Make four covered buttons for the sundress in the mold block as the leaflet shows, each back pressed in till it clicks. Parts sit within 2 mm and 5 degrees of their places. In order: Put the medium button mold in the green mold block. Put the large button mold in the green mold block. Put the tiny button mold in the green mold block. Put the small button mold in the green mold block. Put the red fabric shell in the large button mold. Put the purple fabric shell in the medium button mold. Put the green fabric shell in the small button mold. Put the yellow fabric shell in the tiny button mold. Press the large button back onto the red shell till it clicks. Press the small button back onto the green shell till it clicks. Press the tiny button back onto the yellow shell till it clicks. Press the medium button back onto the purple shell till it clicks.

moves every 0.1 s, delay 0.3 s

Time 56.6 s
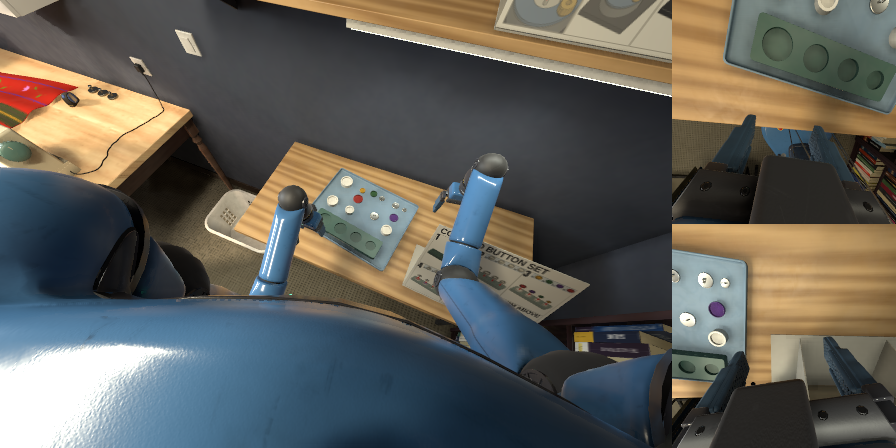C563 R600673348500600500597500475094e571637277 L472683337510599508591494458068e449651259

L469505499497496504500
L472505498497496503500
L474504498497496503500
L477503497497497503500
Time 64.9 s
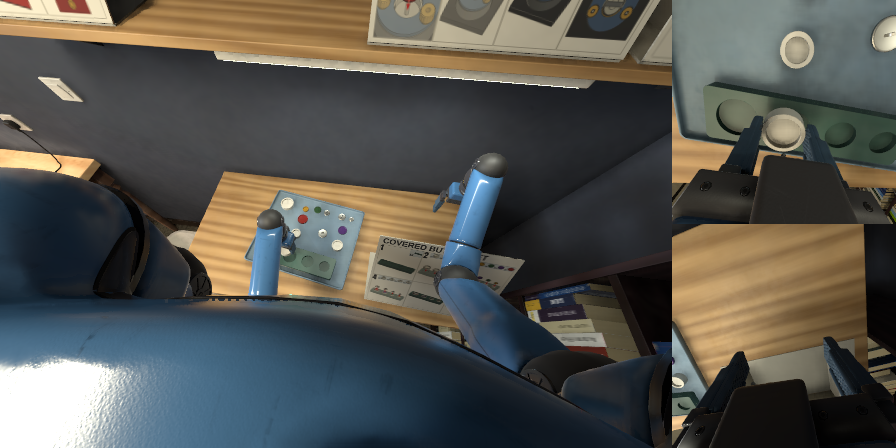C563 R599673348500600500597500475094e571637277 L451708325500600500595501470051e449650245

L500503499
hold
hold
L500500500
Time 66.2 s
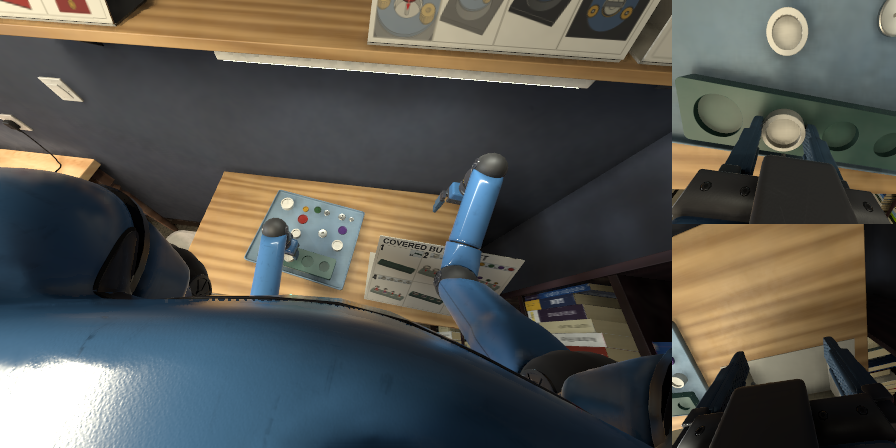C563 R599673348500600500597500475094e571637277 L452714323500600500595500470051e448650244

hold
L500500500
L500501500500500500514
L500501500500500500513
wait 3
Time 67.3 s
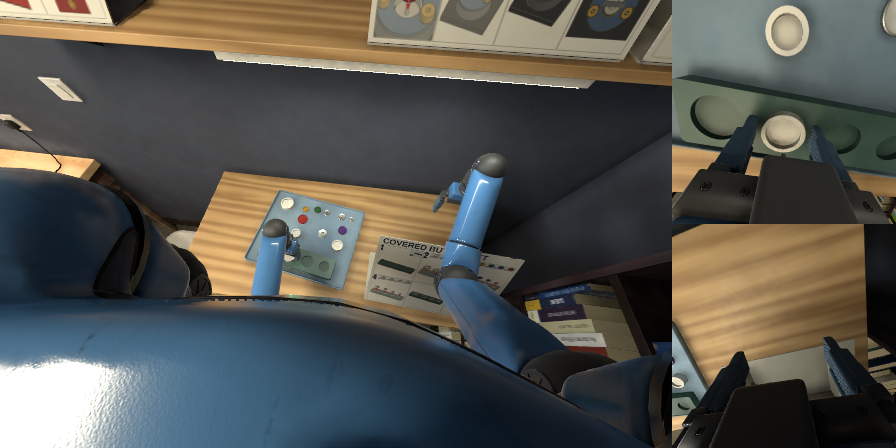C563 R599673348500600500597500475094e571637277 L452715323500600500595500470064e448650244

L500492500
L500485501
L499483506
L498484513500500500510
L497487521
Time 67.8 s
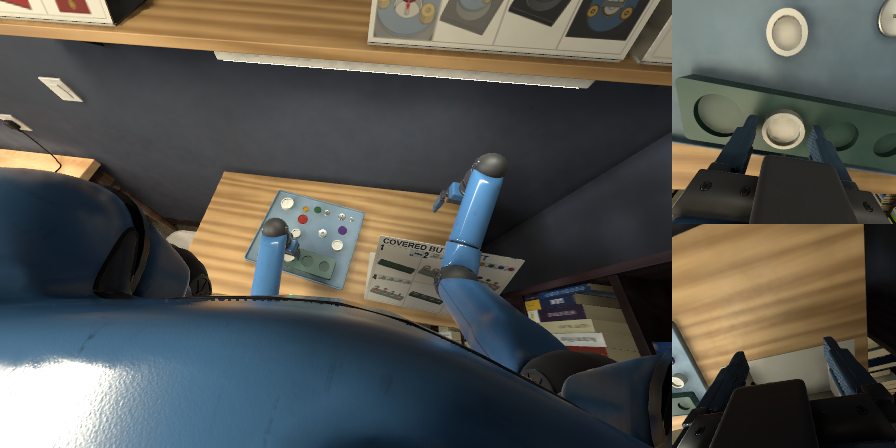C563 R599673348500600500597500475094e571637277 L452711324500600500595500470064e448650244

L497490527
L496494531
L496496533
L495497534
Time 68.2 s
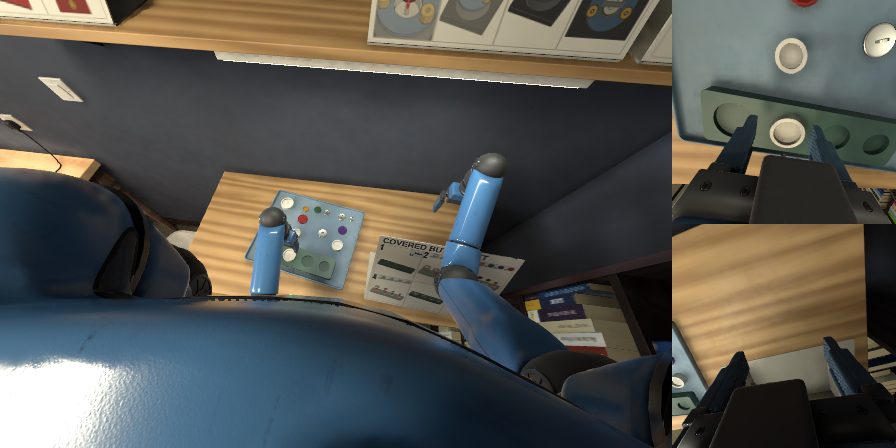C563 R599673348500600500597500475094e571637277 L451705332500600500595500470071e449651252

L495498536
L494499536
L494499536
L494500536
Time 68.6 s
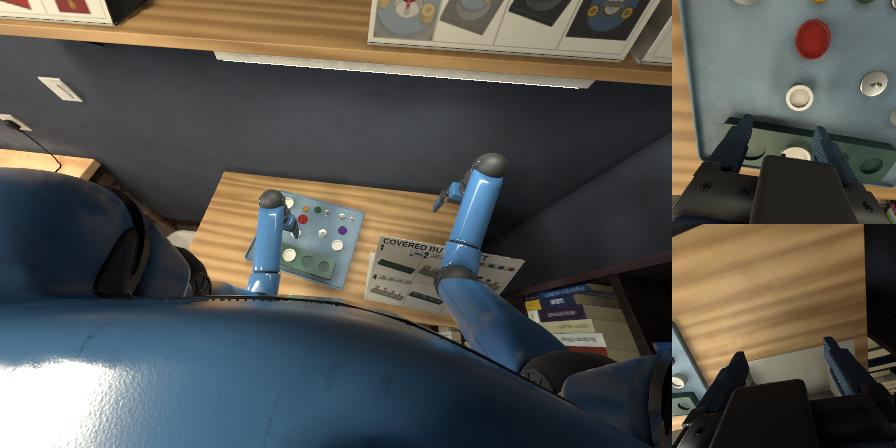C563 R599673348500600500597500475094e571637277 L449704347500600500595500470074e449651268

L494502536
L495504535
L495504534
L495504532
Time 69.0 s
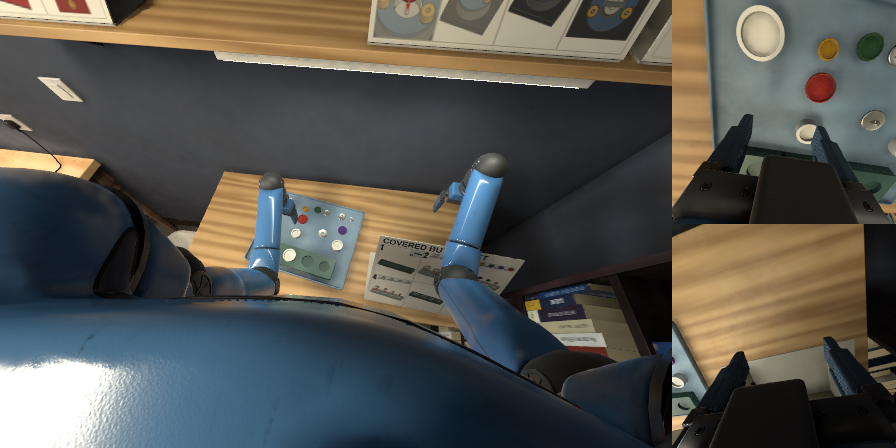C563 R599673348500600500597500475094e571637277 L447705364500600500595500470074e448648284

L496504530
L497506526
L497507523
L497508518
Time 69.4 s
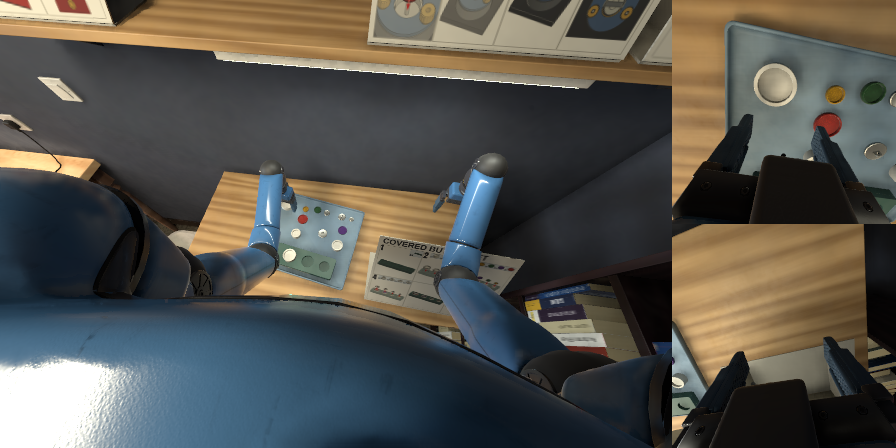C563 R599673348500600500597500475094e571637277 L445707378500600500595500470074e448643298

L498508512
L499505506
hold
hold
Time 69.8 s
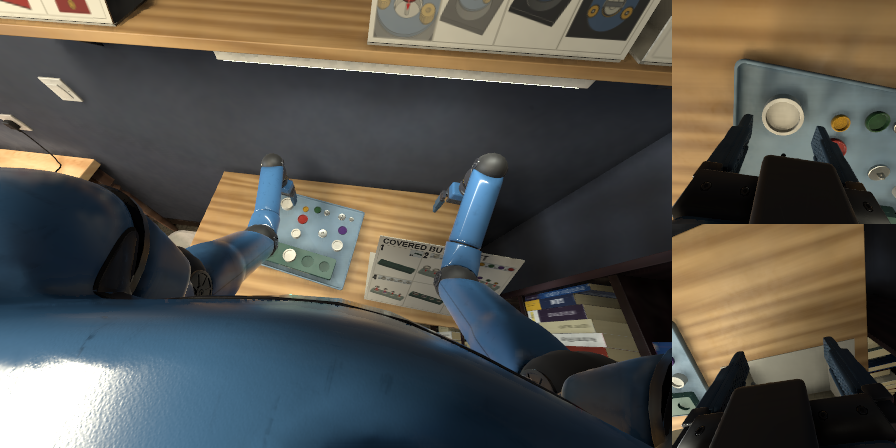C563 R599673348500600500597500475094e571637277 L444711386500600500595500470074e447637307

hold
hold
hold
L500503500
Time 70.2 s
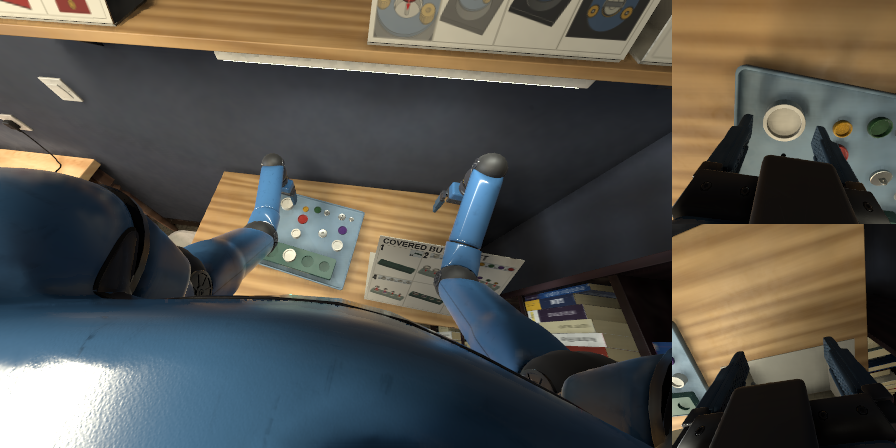C563 R599673348500600500597500475094e571637277 L444711387500600500595500470074e447637308

L500506499
L500509499
L500511499
L500510499
L500508499
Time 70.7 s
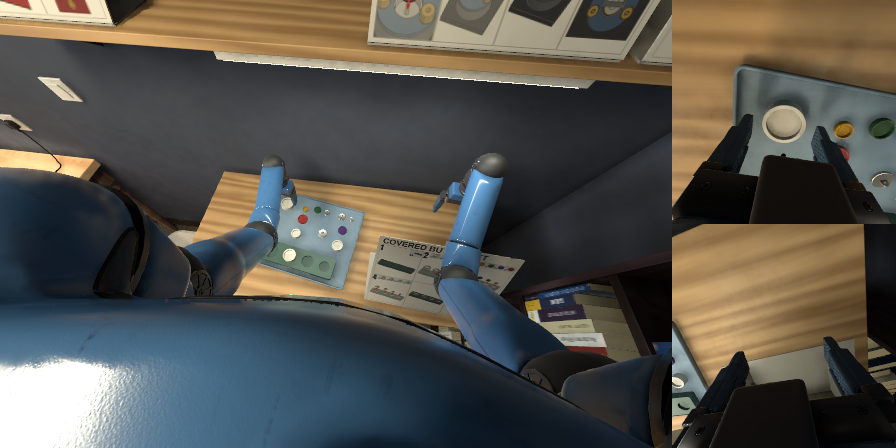C563 R599673348500600500597500475094e571637277 L444713386500600500595500470074e447637308

hold
L500501499
L500500499500500500476
hold
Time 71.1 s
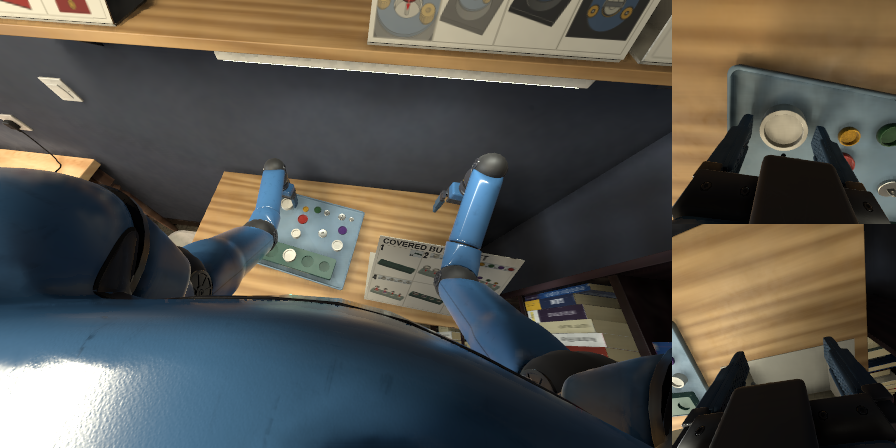C563 R599673348500600500597500475094e571637277 L444717386500600500595500470074e447636309

hold
hold
hold
hold
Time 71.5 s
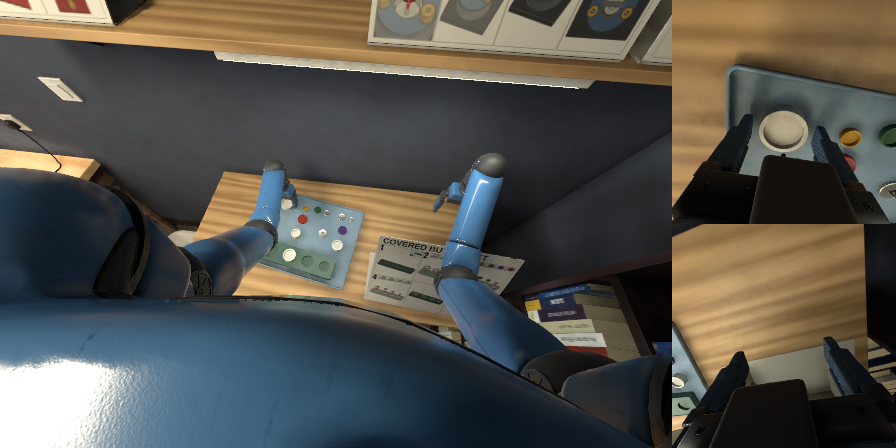C563 R599673348500600500597500475094e571637277 L444718386500600500595500470062e447636309

L500499500500500500493
L500499500500500500504
hold
L500500500
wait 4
L500493500
L500485500
L499480498
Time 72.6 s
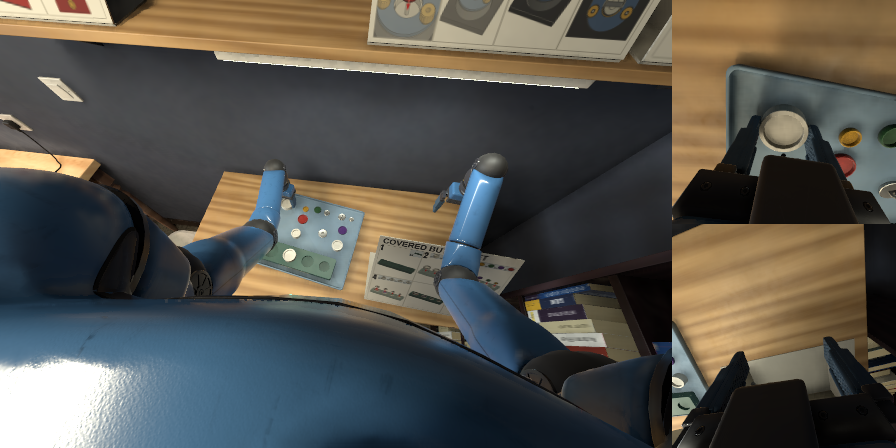C563 R599673348500600500597500475094e571637277 L444717386500600500595500470057e447636309

L499478495
L498477489
L497479482
L495484475
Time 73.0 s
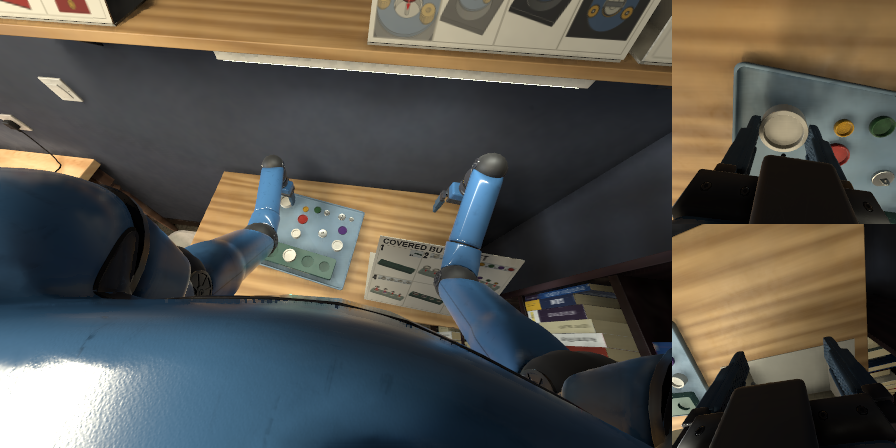C563 R599673348500600500597500475094e571637277 L443710385500600501595500470057e447638306

L494490469
L494495466
L494498465
L493500464
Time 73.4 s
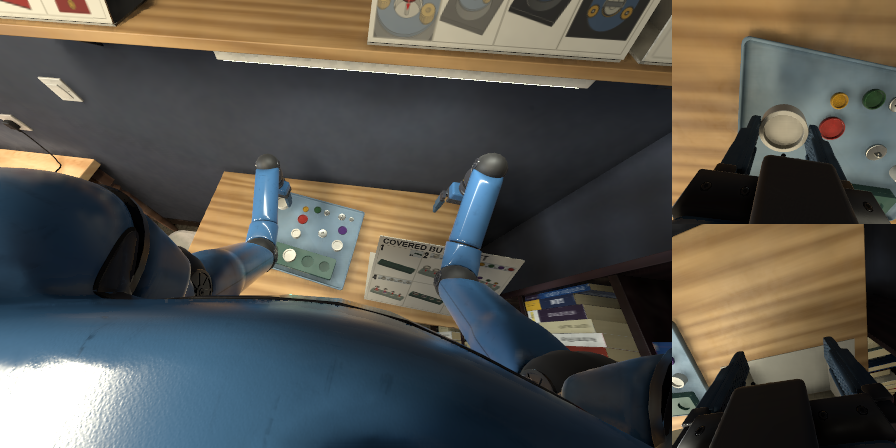C563 R599673348500600500597500475094e571637277 L441702375500600501595500470057e447644295

L492502463
L493503463
L493503463
L493504465
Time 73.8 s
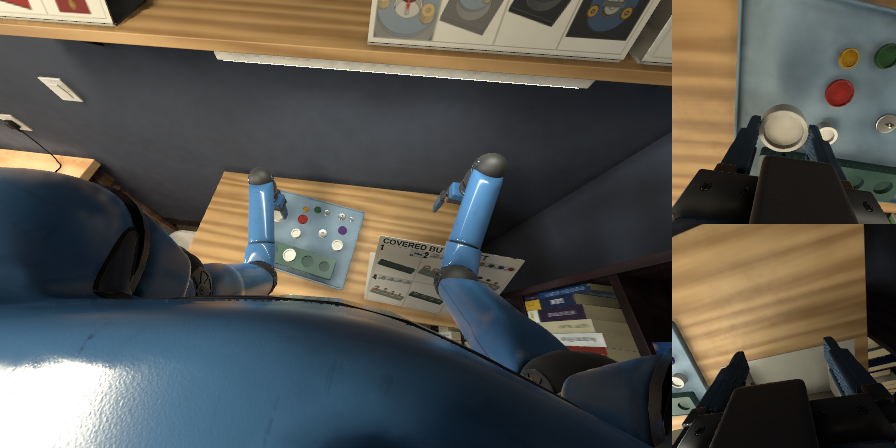C563 R599673348500600500597500475094e571637277 L438702359500600501595500470057e447649279

L494506466
L495507469
L495508472
L495508475
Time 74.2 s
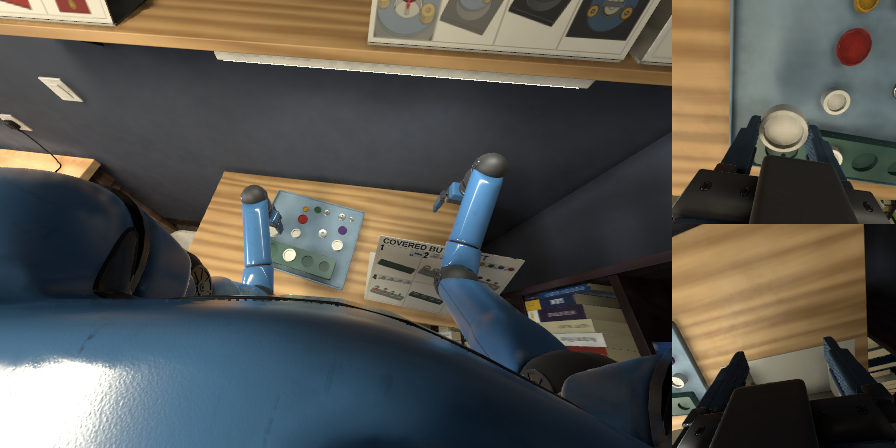C563 R599673348500600500597500475094e571637277 L435704343500600500595500470057e448651264

L496508479
L497510485
L499511489
L500506495
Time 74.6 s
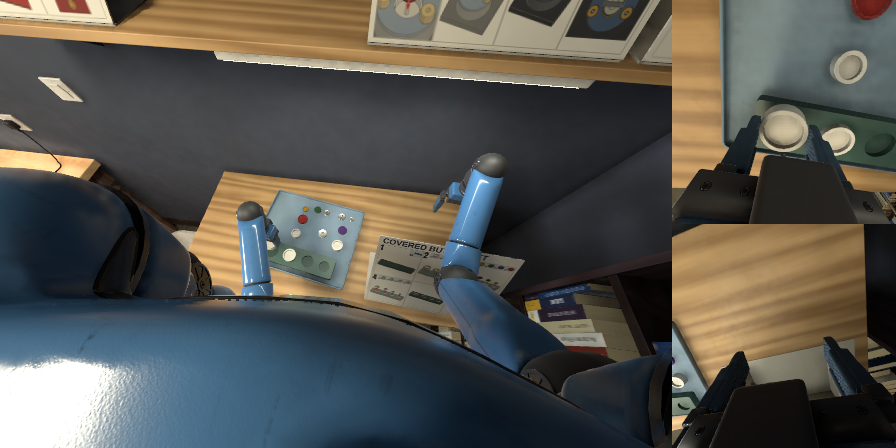C563 R599673348500600500597500475094e571637277 L433708332500600500595500470057e450651254

hold
L500500500
hold
hold
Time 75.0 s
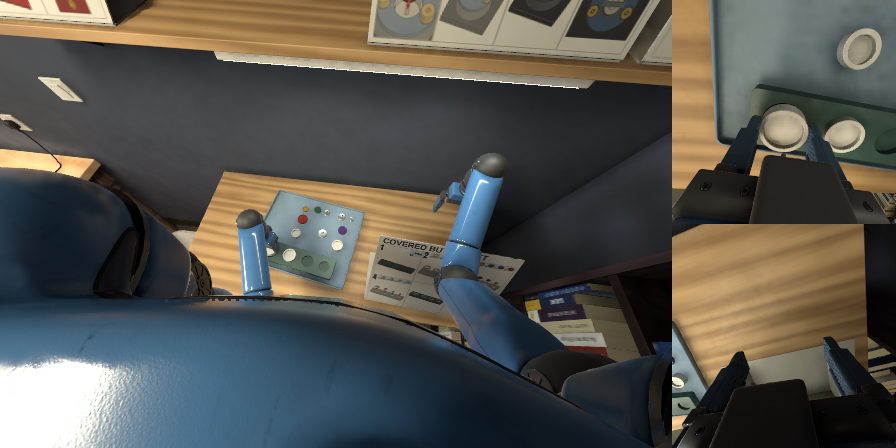C563 R599673348500600500597500475094e571637277 L433711329500600500595500470057e451651251

L499500499
L499501499
L499503499
L500505499
L500505499
L500504499
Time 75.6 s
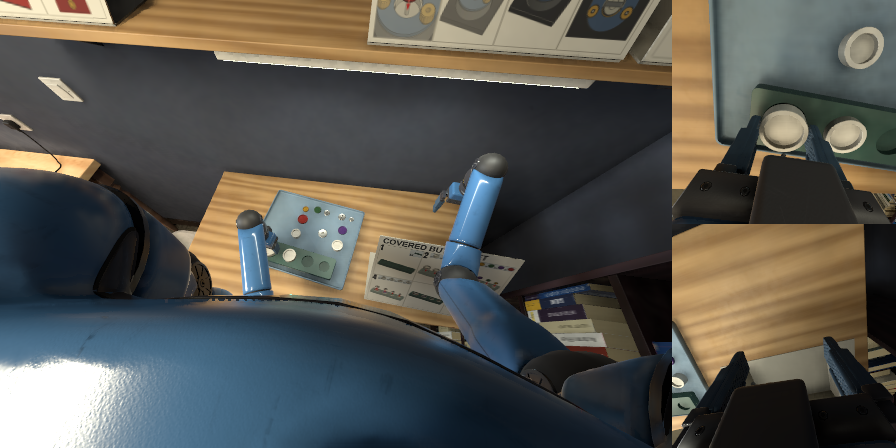C563 R599673348500600500597500475094e571637277 L432712329500600500595500470057e451651251

L500504499
L500504500
hold
hold
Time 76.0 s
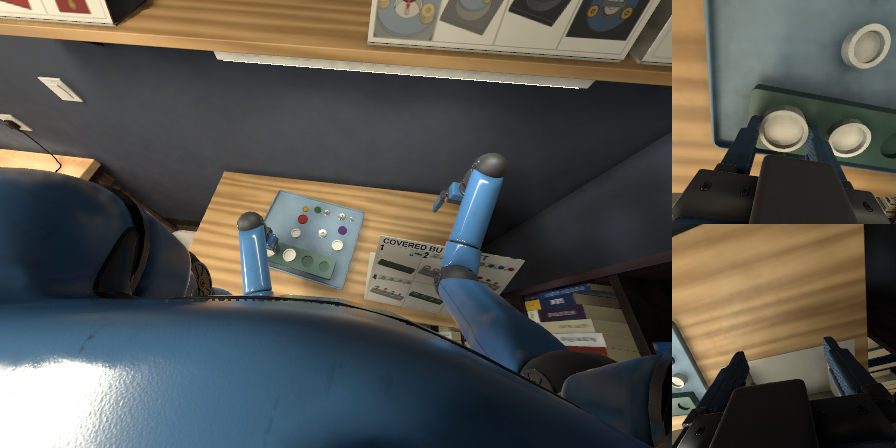C563 R599673348500600500597500475094e571637277 L433714329500600500595500470057e451651251

hold
L500500501500500500514
L500500501500500500511
hold
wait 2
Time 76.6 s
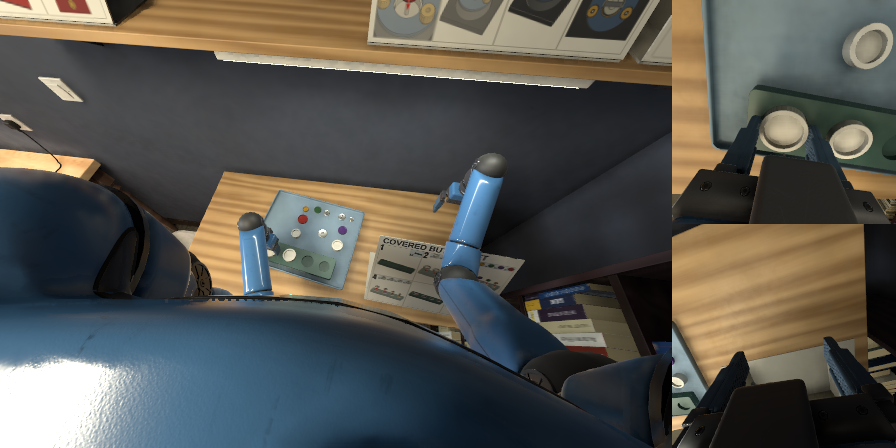C563 R599673348500600500597500475094e571637277 L433714329500600500595500470059e451651251

hold
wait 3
L501493500
L502487501
L506484505
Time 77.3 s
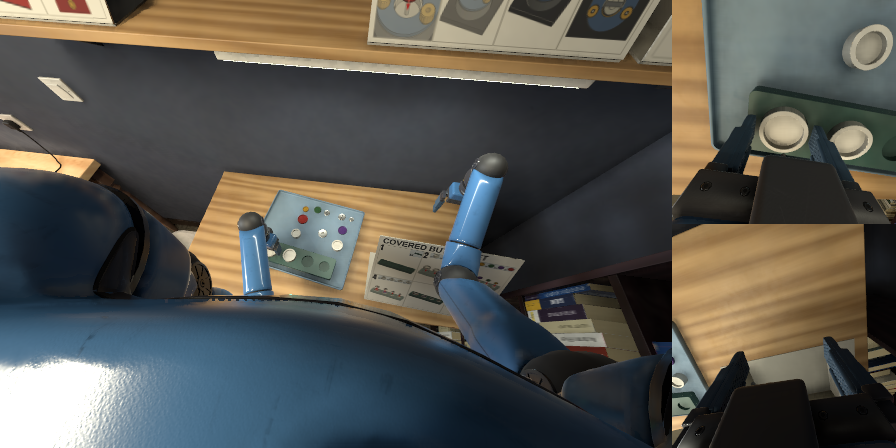C563 R599673348500600500597500475094e571637277 L433714329500600500595500470068e451651251

L511484509500500500488
L516488513
L520493517
L522496520
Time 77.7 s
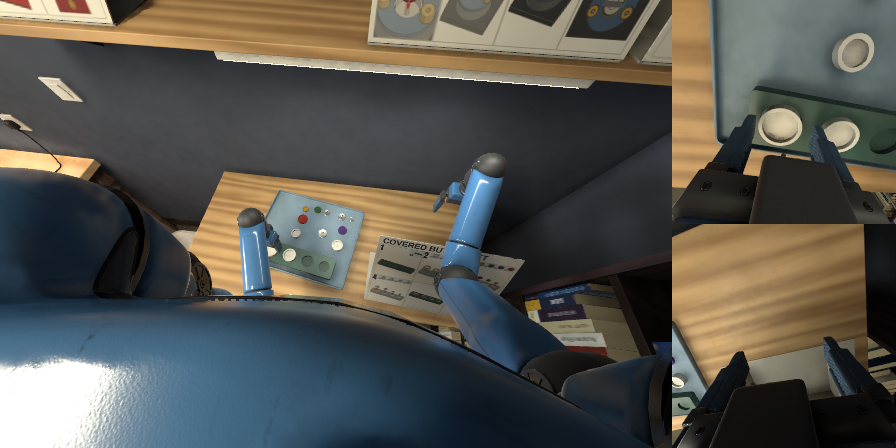C563 R599673348500600500597500475094e571637277 L435708331500600500595500470068e450651253

L523499520
L523502519
L523504519
L521506518
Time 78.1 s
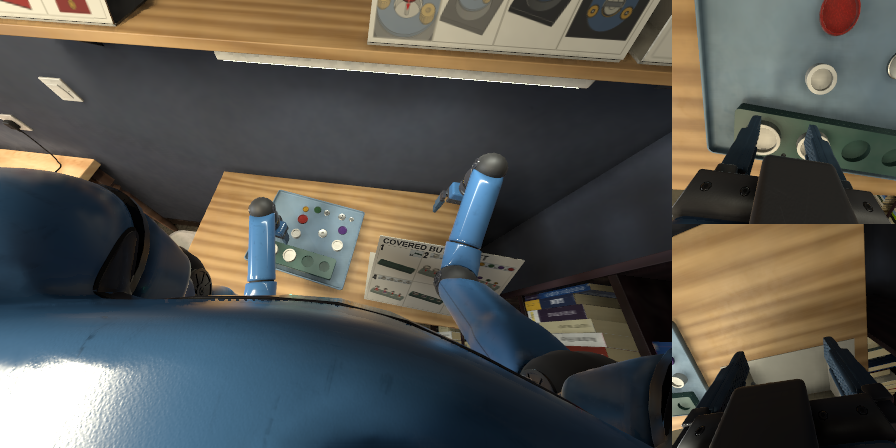C563 R599673348500600500597500475094e571637277 L445706339499600500595501470056e449651260

L518508515
L513510510
L508510506
L503506503
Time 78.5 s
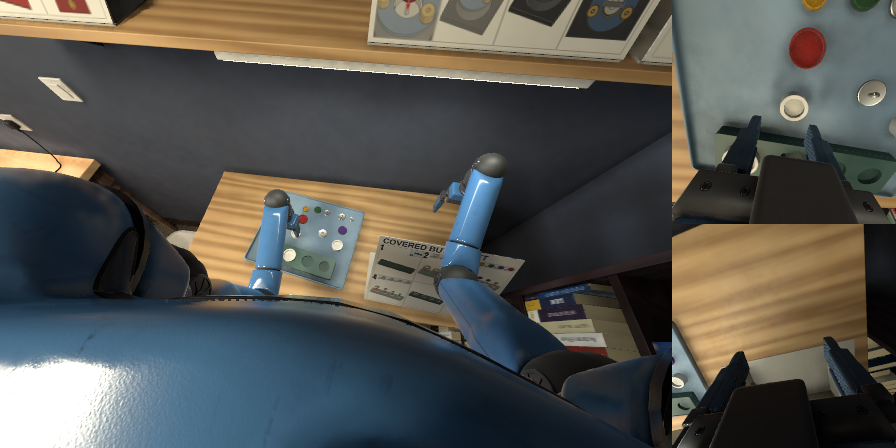C563 R599673348500600500597500475094e571637277 L454709347499600500595501470056e449651267

hold
L500500499
hold
hold
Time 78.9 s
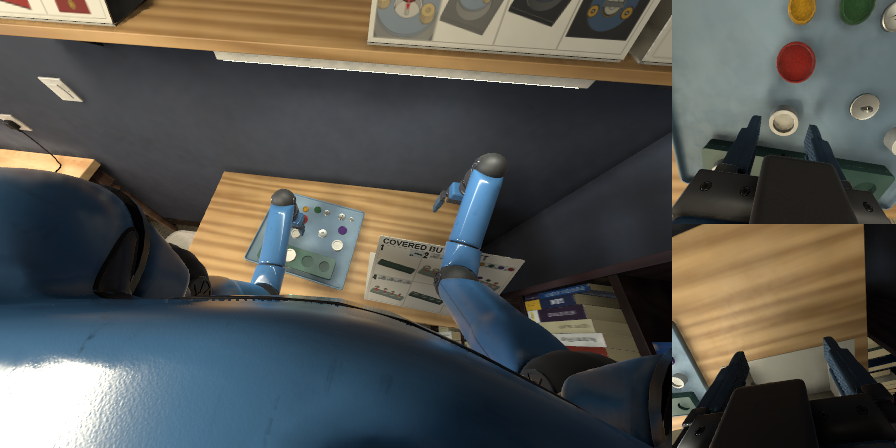C563 R599673348500600500597500475094e571637277 L456712349500600500595500470056e450651269

hold
L500503500
L500506500
L500509499
L500510499
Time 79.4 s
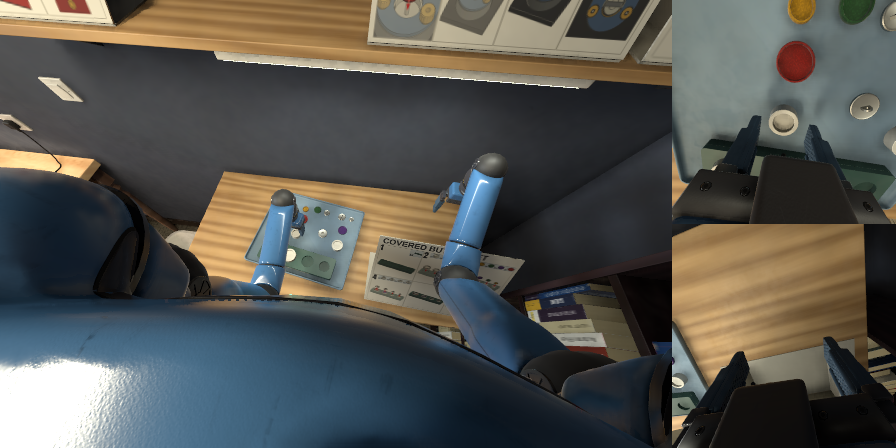C563 R599673348500600500597500475094e571637277 L456712349500600500595500470056e450651269

L500510499
L500507499
L500504500
hold
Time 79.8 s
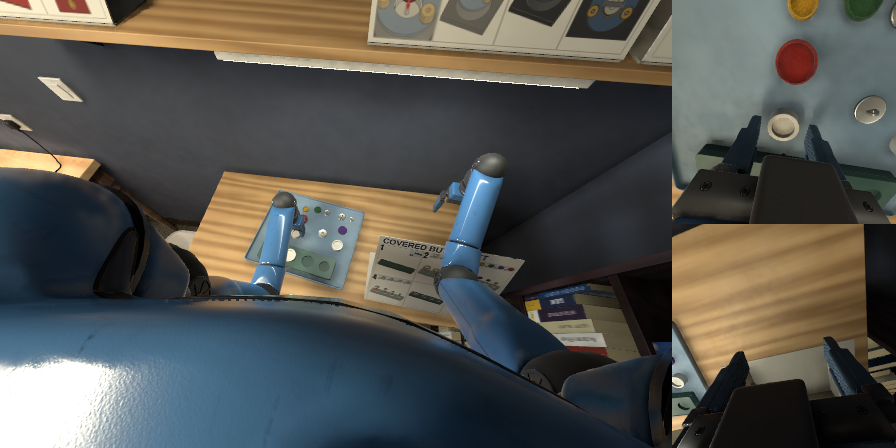C563 R599673348500600500597500475094e571637277 L456716348500600500595500470056e450651269

hold
L500499499500500500477
hold
L500500500
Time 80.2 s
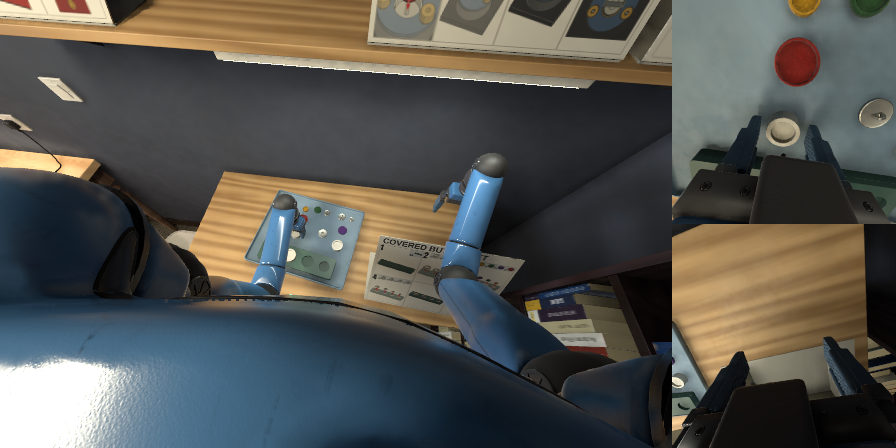C563 R599673348500600500597500475094e571637277 L456718348500600500595500470056e450651269

hold
hold
hold
hold
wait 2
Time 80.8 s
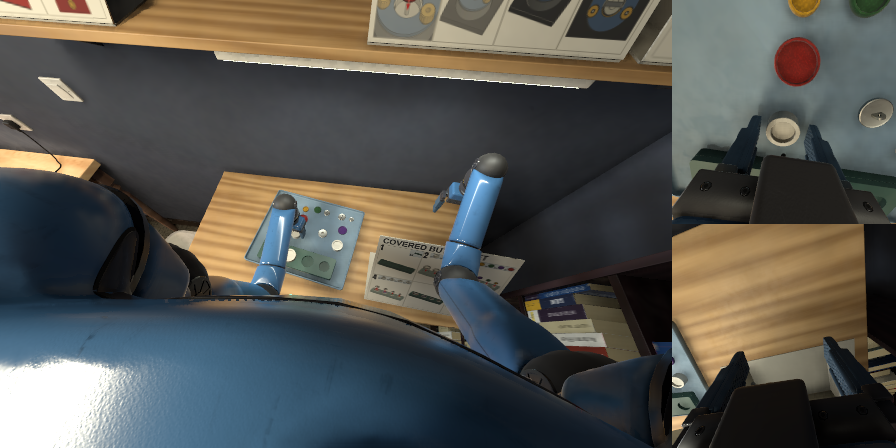C563 R599673348500600500597500475094e571637277 L456718348500600500595500470049e450651269

hold
L500492500500500500493
L500484500500500500504
L502479498
L505477494
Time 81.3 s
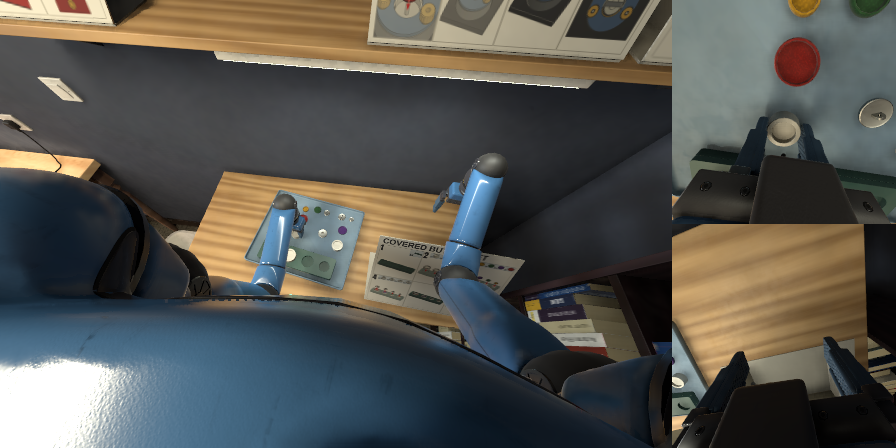C563 R599673348500600500597500475094e571637277 L456717348500600500595500470039e450651269

L510480487
L516484481
L520489476
L521494473
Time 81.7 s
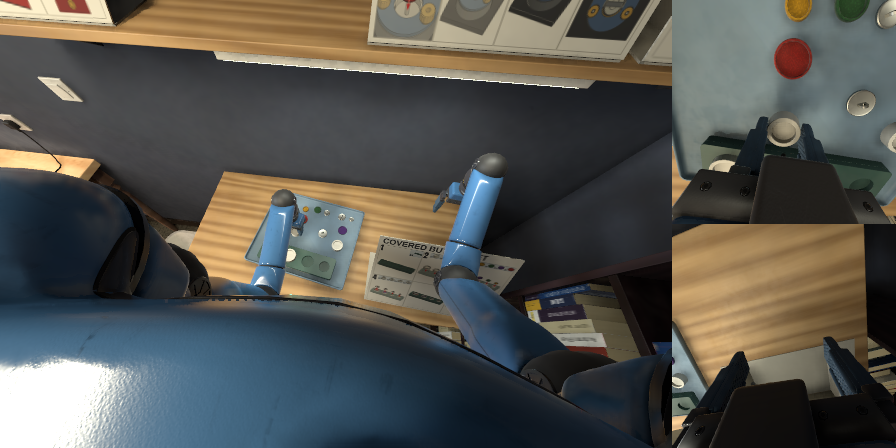C563 R599673348500600500597500475094e571637277 L458708347500600500595500470039e450651266

L522497472
L523499471
L524501471
L524503472
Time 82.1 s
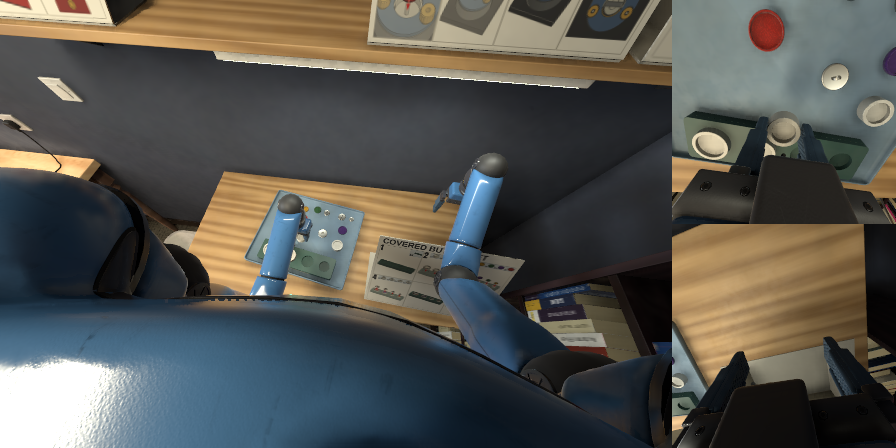C563 R599673348500600500597500475094e571637277 L467704336499600500595501470039e448651257

L524504474
L522505476
L519505478
L517506481
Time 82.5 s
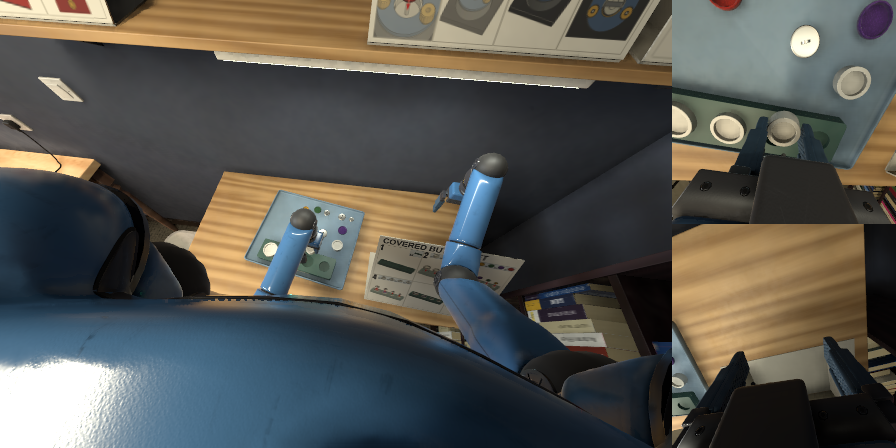C563 R599673348500600500597500475094e571637277 L477705323499600500595501470039e444651250

L513508485
L509510489
L505508494
L501505498
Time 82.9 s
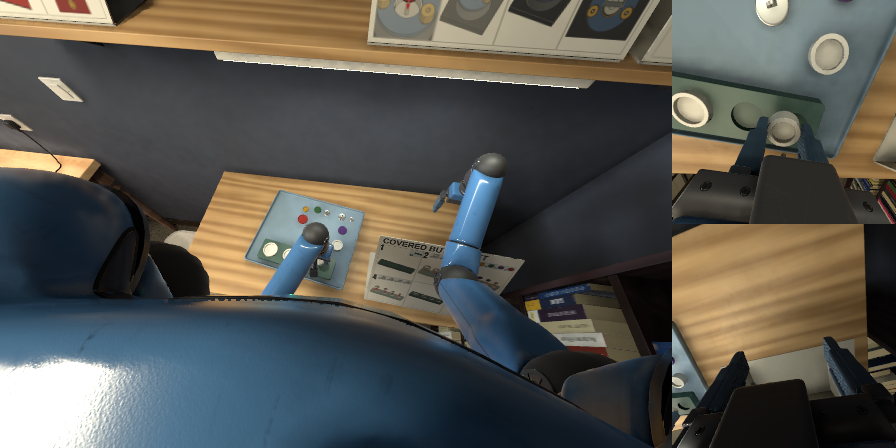C563 R599673348500600500597500475094e571637277 L486708313499600500595501470039e441650248

L500503500
L500502501
hold
L500500500
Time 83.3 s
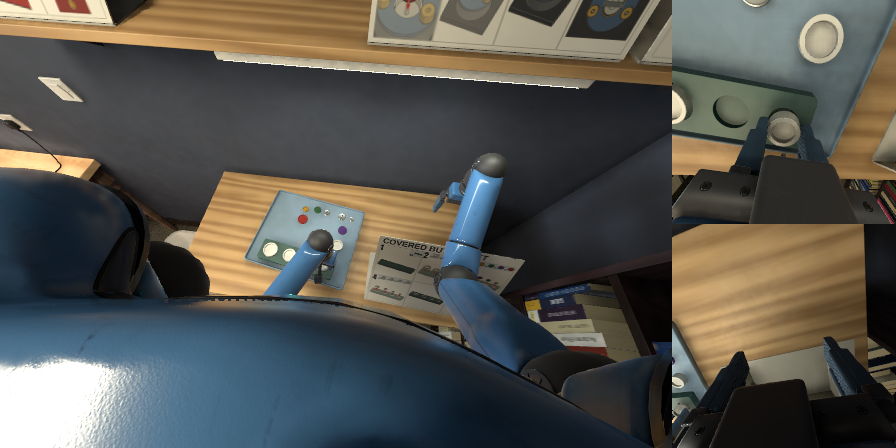C563 R599673348500600500597500475094e571637277 L487710312500600500595500470039e440650247

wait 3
L499500500
L499502499
L500503499
L500504499
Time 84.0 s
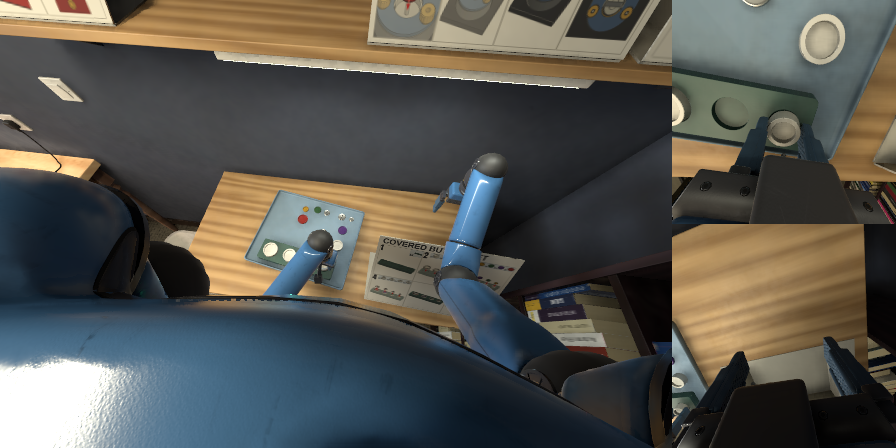C563 R599673348500600500597500475094e571637277 L487711312500600500595500470039e440650247

L500504499
L500504500
L500504500
L500503500
